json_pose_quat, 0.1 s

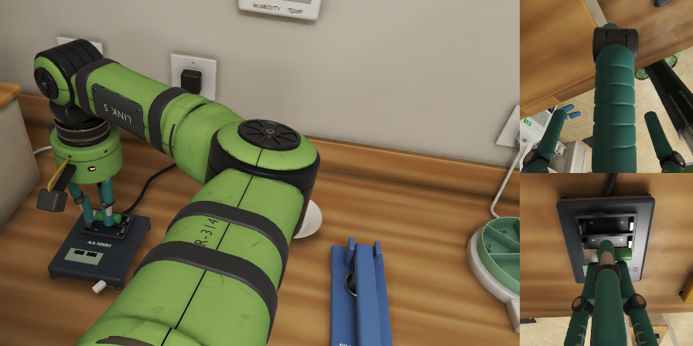R 513 -20 71, 0 0 -100, 50 -86 0, 21. L 446 161 263, 0 0 -100, 0 -100 0, 102. Camera 87 -270 554, 76 4 -64, 13 -99 10
{"right": {"position": [0.513, -0.020, 0.071], "rotation": [0.000, 0.965, 0.260, 0.000], "gripper": 0.021}, "left": {"position": [0.446, 0.161, 0.263], "rotation": [0.000, 1.000, 0.001, 0.000], "gripper": 0.102}}

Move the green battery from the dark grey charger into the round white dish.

{"right": {"position": [0.513, -0.020, 0.089], "rotation": [-0.001, 0.966, 0.260, 0.000], "gripper": 0.000}}
